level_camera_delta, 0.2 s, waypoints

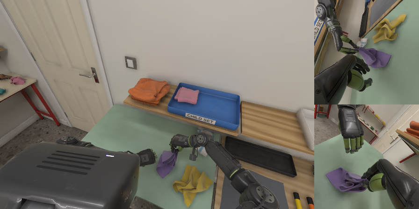R 99 785 481, -16 98 9, -88 -18 45, 0, tips 16 37 125, 23 50 125, 5 49 126, -12 47 121, -28 49 110. L -49 802 420, -5 91 42, -96 7 -26, 20, tips 15 -30 124, 21 -65 125, 4 -65 125, -13 -66 122, -28 -68 109. Base. Camera 923, 0 67 75, 100 0 0

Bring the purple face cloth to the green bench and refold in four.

R500500500t501524491i497487495m500493496r500500500l500500500 L517495495513511504502t500502500i500499500m500500500r500500500l500500500 B500500500
